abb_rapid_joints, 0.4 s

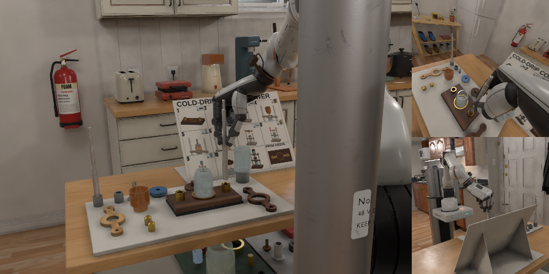R joints 21 30 79 22 74 -81, 704 -71 194, -14 26 -96, 88 47 -1, 0, tips 22 50 176, 24 77 178, 9 64 89, -14 61 79, -31 60 72. Torso joints 479. Camera -254 313 466, 92 -31 -25, -33 -94 -4
MoveAbsJ [20.8,30.0,79.1,22.1,74.2,-81.3], vmax, fine, tool0;
g_MoveTo 0.1;
Set_thumb [21.5,49.6,176.4];
Set_index [23.7,77.5,178.3];
Set_middle [9.2,64.4,88.9];
Set_ring [-14.0,61.2,79.4];
Set_little [-31.2,59.9,72.3];
Set_torso [479.4];

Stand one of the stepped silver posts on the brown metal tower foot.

MoveAbsJ [20.8,30.4,79.3,22.1,73.6,-81.5], vmax, fine, tool0;
g_MoveTo 0.0;
Set_thumb [22.6,59.9,173.6];
Set_index [25.3,66.3,174.5];
Set_middle [9.2,64.4,88.7];
Set_ring [-14.2,61.5,79.0];
Set_little [-30.7,59.8,72.3];
